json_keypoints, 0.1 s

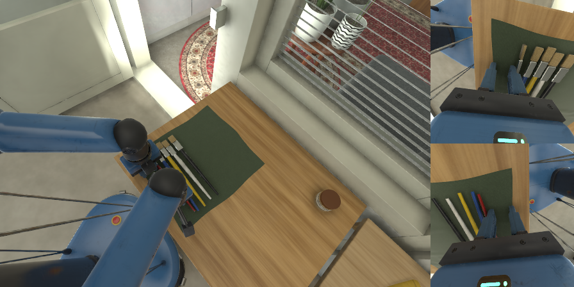R 326 -77 14, 0 0 -100, -100 0 0, 30. L 325 66 14, 0 0 -100, 100 0 0, 28. Base. Camera 293 -200 679, 35 27 -90, 76 -65 9
{"right": {"points": [325.7, -77.7, 133.7, 351.3, -77.4, 13.8, 300.9, -77.5, 13.6]}, "left": {"points": [325.2, 66.0, 133.6, 348.9, 65.7, 13.5, 300.9, 65.8, 13.6]}, "base": [0.0, 0.0, 0.000]}

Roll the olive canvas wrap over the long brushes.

{"right": {"points": [325.6, -77.6, 131.5, 351.4, -77.4, 11.6, 301.0, -77.5, 11.4]}, "left": {"points": [325.2, 65.9, 131.3, 349.0, 65.6, 11.3, 301.0, 65.8, 11.4]}}
